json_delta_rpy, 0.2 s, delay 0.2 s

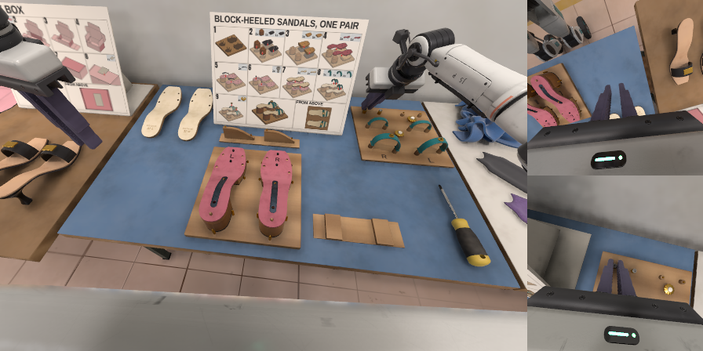R 743 -316 41, 48 1 -88, 2 -100 0, 10. L 410 360 180, 0 0 -100, 26 97 0, 19. Head 3 55. Camera 142 3 462, 57 3 -82, 5 -100 0

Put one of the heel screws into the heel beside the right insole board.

{"right": {"position": {"x": 0.0, "y": 0.1, "z": 6.3}, "grip": 0.07}}
